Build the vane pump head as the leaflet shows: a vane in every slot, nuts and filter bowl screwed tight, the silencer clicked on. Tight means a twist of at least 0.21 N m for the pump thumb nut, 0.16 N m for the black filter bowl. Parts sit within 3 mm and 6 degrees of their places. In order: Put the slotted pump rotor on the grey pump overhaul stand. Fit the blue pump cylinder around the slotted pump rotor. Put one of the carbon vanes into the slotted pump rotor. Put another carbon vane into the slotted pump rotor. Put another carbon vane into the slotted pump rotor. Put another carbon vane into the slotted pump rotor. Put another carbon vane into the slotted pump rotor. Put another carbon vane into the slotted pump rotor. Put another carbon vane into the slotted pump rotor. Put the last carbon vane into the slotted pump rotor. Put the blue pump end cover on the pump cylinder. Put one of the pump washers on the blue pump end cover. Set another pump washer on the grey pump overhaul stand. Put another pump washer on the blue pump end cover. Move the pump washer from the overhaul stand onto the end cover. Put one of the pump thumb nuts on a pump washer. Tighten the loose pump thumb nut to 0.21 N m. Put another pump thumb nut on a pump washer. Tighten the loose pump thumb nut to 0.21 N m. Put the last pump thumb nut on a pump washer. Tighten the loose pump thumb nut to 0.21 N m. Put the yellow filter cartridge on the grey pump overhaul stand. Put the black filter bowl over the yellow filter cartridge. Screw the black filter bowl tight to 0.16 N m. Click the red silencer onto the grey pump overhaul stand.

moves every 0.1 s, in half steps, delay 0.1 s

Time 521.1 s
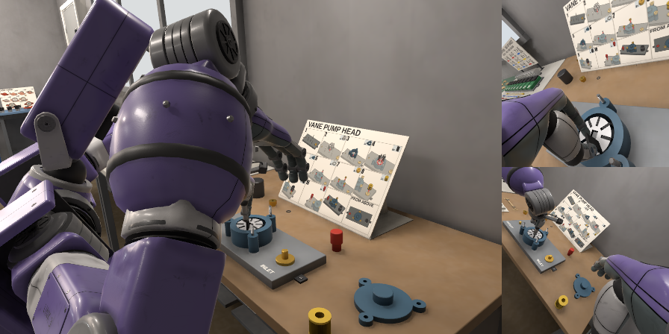C517 R499547368500600499559501581096t516468611i521625612m504625613r487626609e476552298 L489600474498600500483499402006t515469624i516441625m506456563r490457556e433534499

L499512502
L500512500
L499512502
L499512502
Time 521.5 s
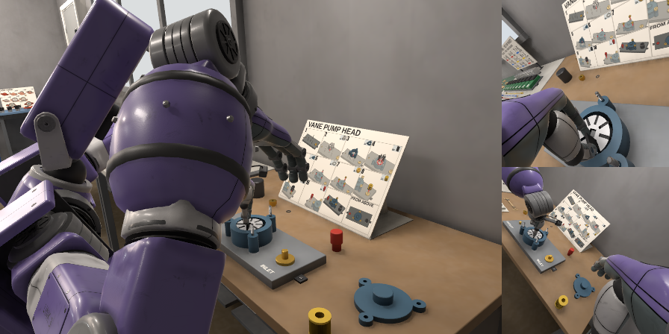C517 R499547368500600499559501581096t516468611i521625612m504625613r487626609e476552298 L489603474498600500483499402006t515469624i516441625m506456563r490457556e433535499

L500512500
L500512500
L500512500
L500512500
